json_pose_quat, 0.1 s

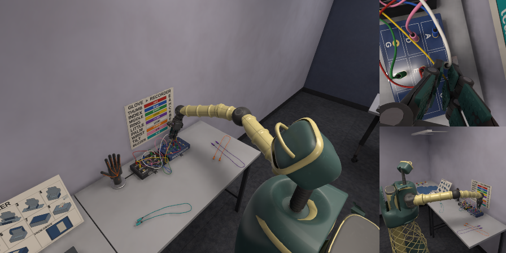R 1031 -298 104, 13 26 -96, 89 -46 -1, 11. Base. Camera -9 565 1152, 58 -58 -58, -70 -72 3
{"arm": {"position": [1.031, -0.298, 0.104], "rotation": [0.080, -0.845, -0.514, -0.123], "gripper": 0.011}, "base": [0.000, 0.000, 0.000]}

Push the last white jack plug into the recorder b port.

{"arm": {"position": [1.029, -0.297, 0.094], "rotation": [0.079, -0.845, -0.514, -0.123], "gripper": 0.000}, "base": [0.000, 0.000, -0.001]}
